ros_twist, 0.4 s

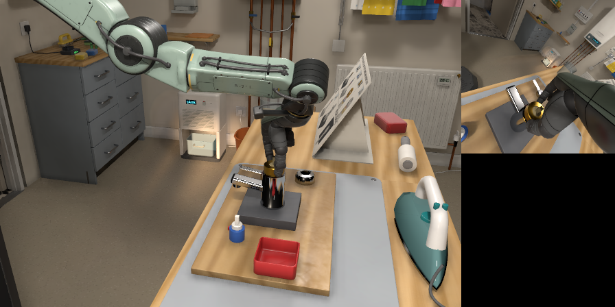R 682 -43 151, 1 0 -100, -17 99 0, 27, tips 22 24 149, 19 87 150, 8 54 76, -13 52 67. Base. Camera 521 -963 607, 6 91 -42, 100 -6 0

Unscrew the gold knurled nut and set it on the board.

twist: {linear: {x: -0.001, y: 0.000, z: 0.000}, angular: {x: 0.01, y: 0.01, z: 0.06}}
gripper: {position: 0.012}
thumb: {thumb_x: -0.004, thumb_y: -0.001, thumb_z: 0.000}
index: {index_x: 0.000, index_y: 0.000, index_z: 0.000}
middle: {middle_x: 0.000, middle_y: 0.000, middle_z: 0.000}
ring: {ring_x: 0.000, ring_y: 0.000, ring_z: 0.000}
cmd_vel: {linear: {x: 0.000, y: 0.000}, angular: {z: 0.000}}
